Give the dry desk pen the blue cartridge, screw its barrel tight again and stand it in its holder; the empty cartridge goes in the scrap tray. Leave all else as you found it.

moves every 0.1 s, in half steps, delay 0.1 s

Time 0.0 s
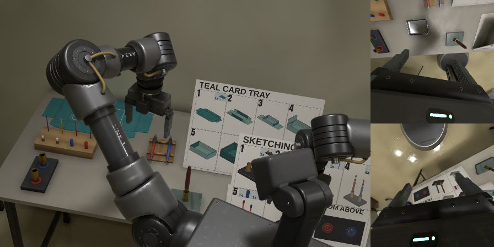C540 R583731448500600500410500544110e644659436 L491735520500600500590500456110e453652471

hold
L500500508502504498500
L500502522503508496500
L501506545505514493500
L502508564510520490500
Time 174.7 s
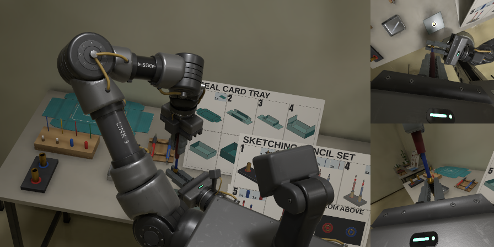C540 R508755501428500570570501572010e620770439 L513733497499600499571500429013e459646469

L502514500500500500497
L500514500500500500497
L498512500500500500497
L498510500500500500497
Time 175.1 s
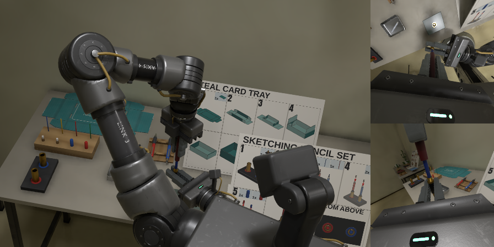C540 R508755501428500570570501572010e620770439 L513736497499600500571501429013e459647470

L500510500500500498497
L502512500500500500497
L500514500500500500497
L500512498500500500497
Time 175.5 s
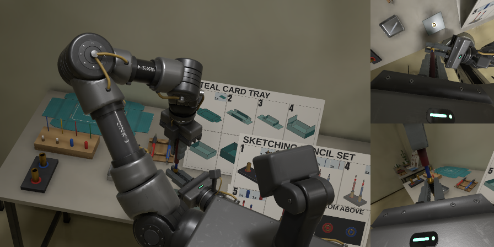C540 R508755501428500570570501572010e620770439 L513738497499600500571500429013e459648472

L500512498500500500497
L500512498500500500497
L500512500500500500497
L500512500500500500497
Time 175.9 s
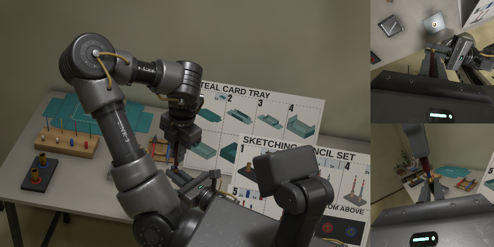C540 R508755501428500570570501572010e620770439 L513740497499600500571500429013e459649473

L500512500500500500497
L500510500
L500506500500500500497
L500502500500500500497
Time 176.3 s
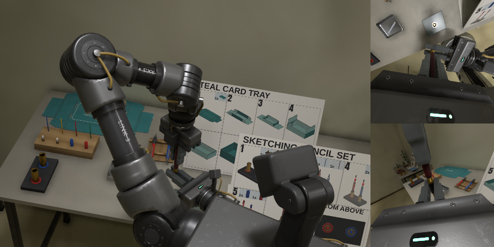C540 R508755501428500570570501572010e620770439 L513743497499600499571500429013e459650474

L500500500500500500497
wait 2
L500500498
L500502498
hold
L500502500
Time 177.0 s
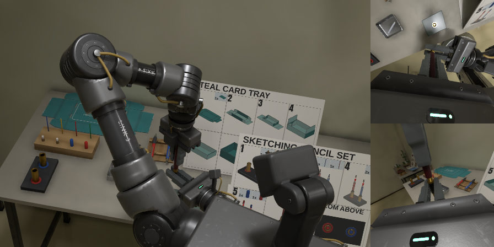C540 R508755501428500570570501572010e620770439 L513743497499600499571500429013e459650474

L500502500
hold
L500502500
L500504500
